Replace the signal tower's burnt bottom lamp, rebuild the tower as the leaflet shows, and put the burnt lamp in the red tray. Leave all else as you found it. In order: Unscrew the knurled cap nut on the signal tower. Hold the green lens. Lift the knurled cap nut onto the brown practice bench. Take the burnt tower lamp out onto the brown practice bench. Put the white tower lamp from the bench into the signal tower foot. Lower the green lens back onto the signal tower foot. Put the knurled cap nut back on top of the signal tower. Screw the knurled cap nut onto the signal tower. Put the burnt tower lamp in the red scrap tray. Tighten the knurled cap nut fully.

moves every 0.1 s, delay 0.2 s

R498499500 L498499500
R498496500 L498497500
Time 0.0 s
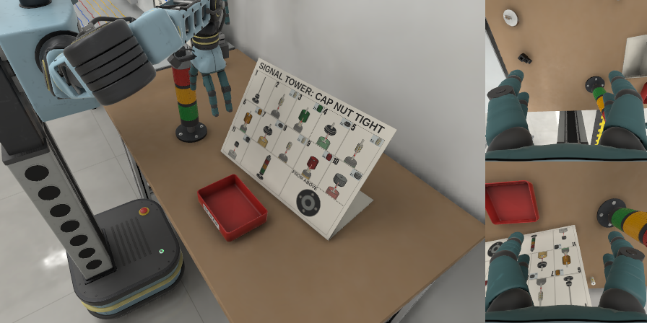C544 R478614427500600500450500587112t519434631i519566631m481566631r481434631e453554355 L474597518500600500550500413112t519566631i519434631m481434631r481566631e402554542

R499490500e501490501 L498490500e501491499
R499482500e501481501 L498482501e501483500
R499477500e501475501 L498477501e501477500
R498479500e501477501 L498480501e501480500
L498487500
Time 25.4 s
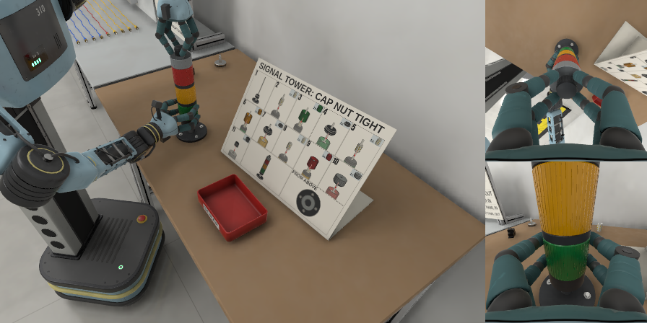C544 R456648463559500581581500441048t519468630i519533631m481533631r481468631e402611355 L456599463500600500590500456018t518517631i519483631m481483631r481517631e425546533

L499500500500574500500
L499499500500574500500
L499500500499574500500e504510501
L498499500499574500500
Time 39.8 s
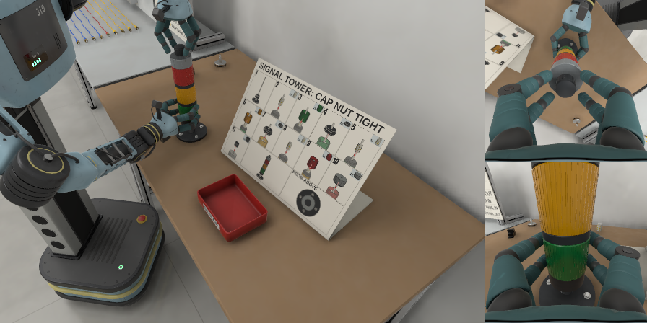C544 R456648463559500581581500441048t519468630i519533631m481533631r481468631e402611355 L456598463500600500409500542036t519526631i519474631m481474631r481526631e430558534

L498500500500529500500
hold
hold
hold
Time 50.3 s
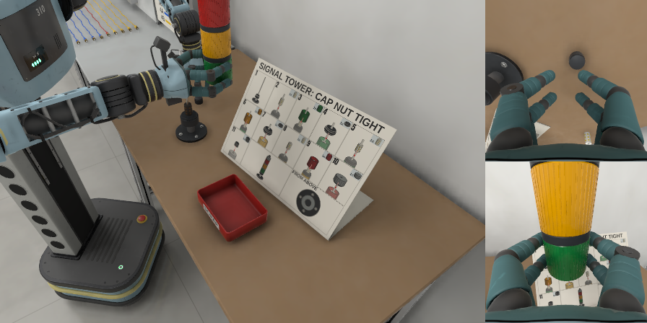C544 R486586411587500549549500413048t518468630i519533631m481533631r481468631e385573329 L460652500512599490532505595031t518524631i519477631m481477631r481523630e409572563

L489485476490518486500
L489486476490517486500e485501509
L489486476490517487500
L489486476490518487500
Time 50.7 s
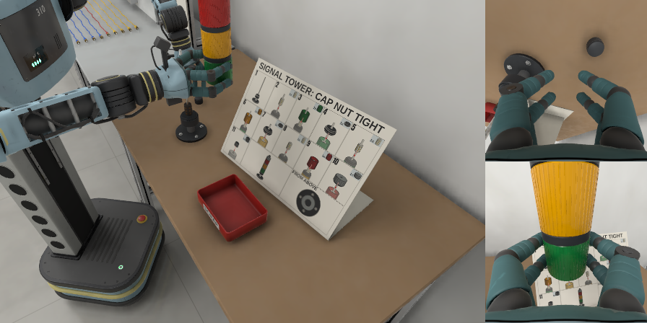C544 R486586411587500549549500413048t518468630i519533631m481533631r481468631e385573329 L457647492524594477551508586032t518524631i519476631m481476631r481524631e404573566

L489486476491518487500
L489487477491518486500
L489487476491517486500
L489486476490517486500
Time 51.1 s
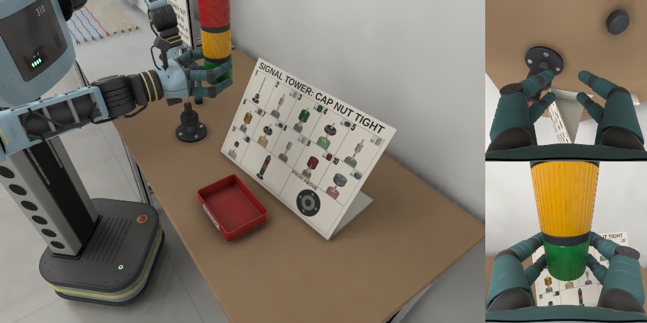C544 R486586411587500549549500413048t518468630i519533631m481533631r481468631e385573329 L454643484531587462568507573032t518524631i519476631m481476631r481524631e400574568

L491486473490517487500
L495487470491516488500
L502490467493513490500
L510493464495509493500
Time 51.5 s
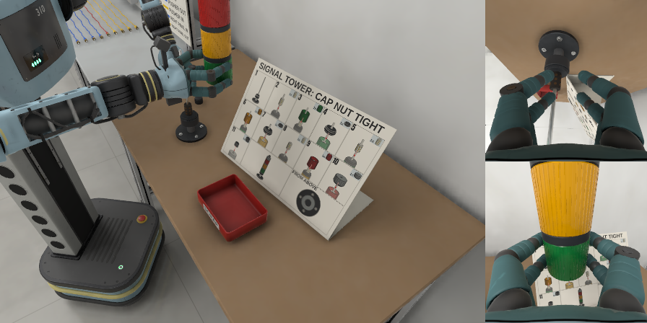C544 R486586411587500549549500413048t518468630i519533631m481533631r481468631e385573329 L452639476535579449580504560032t518524631i519476631m481476631r481524631e398575569

L514496466497505496500e536490479
L514498470
L510499479
L505499488
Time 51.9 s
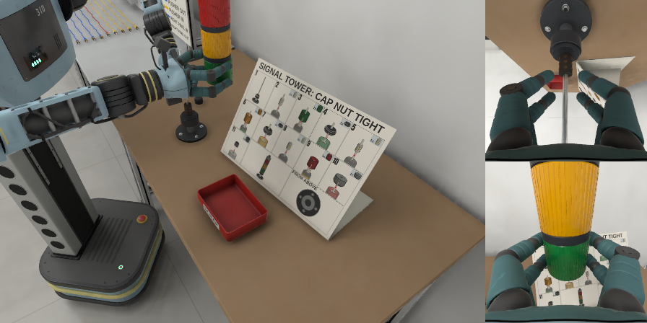C544 R486586411587500549549500413048t518468630i519533631m481533631r481468631e385573329 L455637465535573442586500551032t518524631i519476631m481476631r481524631e405574565

hold
hold
hold
hold
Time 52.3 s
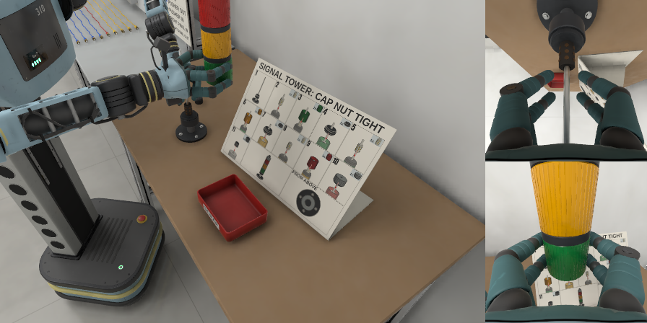C544 R486586411587500549549500413048t518468630i519533631m481533631r481468631e385573329 L457636461535573441586500551032t518524631i519476631m481476631r481524631e412572561

L499505500
L499511500
L498515500
L498516500t500494500i500506500m500505500r500494500
L498513500t500488500i500512500m500511500r500488500
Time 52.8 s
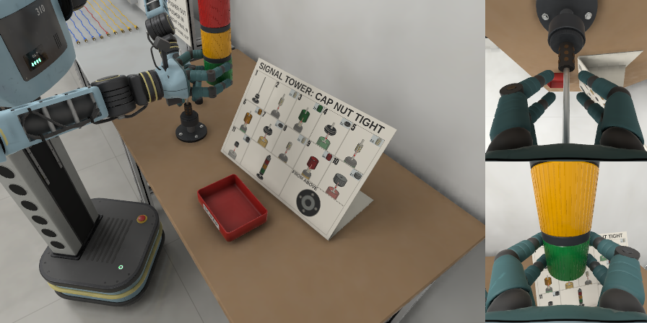C544 R486586411587500549549500413048t518468630i519533631m481533631r481468631e385573329 L457639461535573441586500551032t518524631i519476631m481476631r481524631e412574561

L499509500t500493500i500507500m500506500r500493500
L499505501t500497499i500506498m500506499r500494498
Lt500497498i500506497m500505498r500495497
hold
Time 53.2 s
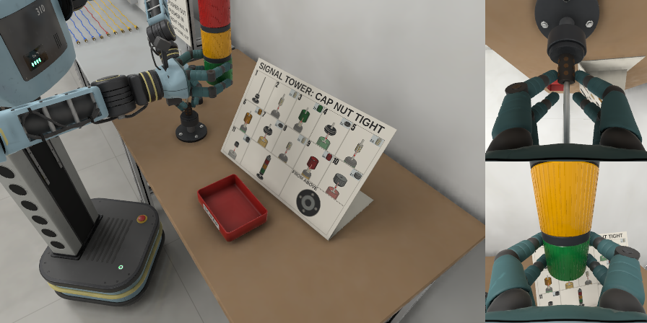C544 R486586411587500549549500413048t518468630i519533631m481533631r481468631e385573329 L457642460535573441586500551019t518518632i519482632m481483631r481516631e413575560

Lt500493498i500509497m500507498r500494498
Li500509498
hold
hold
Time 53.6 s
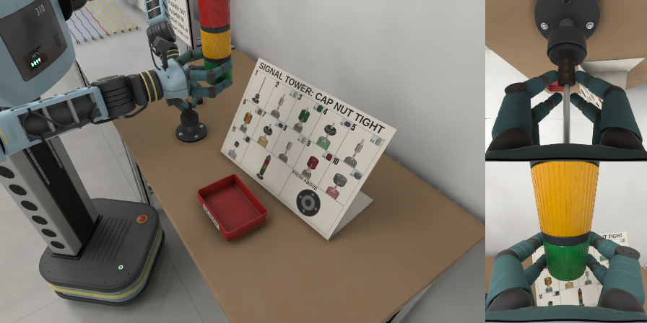C544 R486586411587500549549500413048t518468630i519533631m481533631r481468631e385573329 L457643460535573441586500551019t518518631i519483630m481488629r481512629e413575560

L498499500
L499492500
L499481500
L499463501
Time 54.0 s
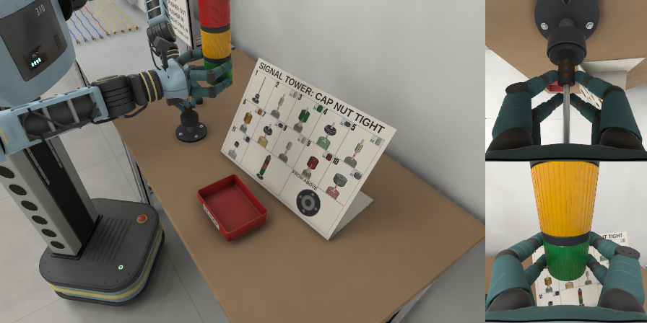C544 R486586411587500549549500413048t518468630i519533631m481533631r481468631e385573329 L457643461535573441586500551018t518517631i519483631m481491628r481509628e413575560

L498448501e490480506
L498438500e489475506
L498433500
L498432500
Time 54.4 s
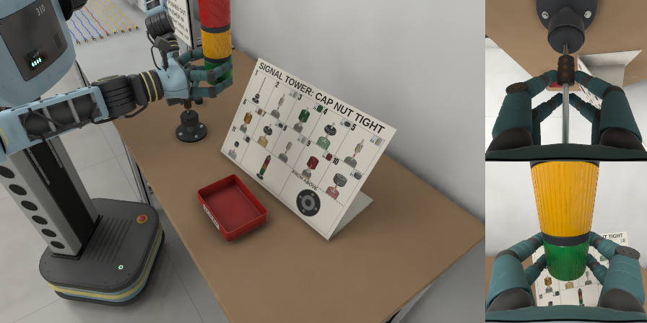C544 R486586411587500549549500413048t518468630i519533631m481533631r481468631e385573329 L457634461535573441586500552018t518517631i519482631m481491628r481509628e411572562

L498432500
L498432500
L498432500
L498431501e498480496
